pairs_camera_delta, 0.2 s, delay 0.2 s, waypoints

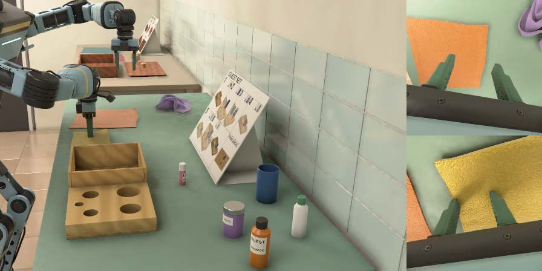R -426 -14 1762, -2 95 32, 23 32 -92, 48. L -334 -295 2015, -3 94 33, 100 3 0, 60. Base. Camera 1391, 2 -95 -33

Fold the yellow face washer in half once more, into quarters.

R: position x=+1 y=+6 z=-3 grip=-13 | L: position x=+0 y=+0 z=+0 | base forward=+0 left=+0 turn_left=+0.0
